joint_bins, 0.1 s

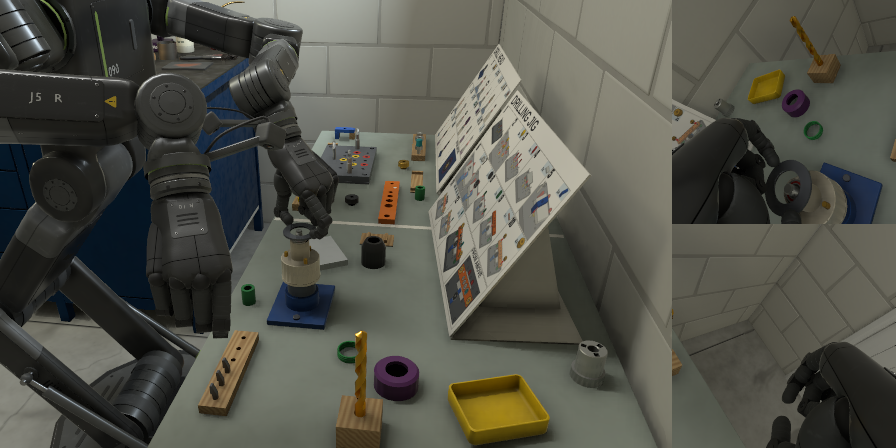R joints 116 84 -124 110 52 -83 96, 402 -529 972, 0 0 -100, 42 -91 0, 5, tips 17 32 106, 18 61 108, 6 44 74, -10 40 66, -21 39 60. L joints 79 -12 -90 73 49 -64 52, 439 -250 934, 0 -1 -100, -77 64 0, 28, tips 16 -18 107, 16 -77 108, 6 -44 65, -10 -42 58, -22 -41 52. Torso joints 325. Base. Camera 589 -980 1334, -12 88 -46, 99 13 -1

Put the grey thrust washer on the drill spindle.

128 128 128 128 128 128 128 14 128 128 128 128 128 128 128 128 128 128 128 128 128 128 128 126 129 127 129 127 129 128 33 128 128 128 128 128 128 128 128 128 128 128 128 128 128 128 128 128 128 128
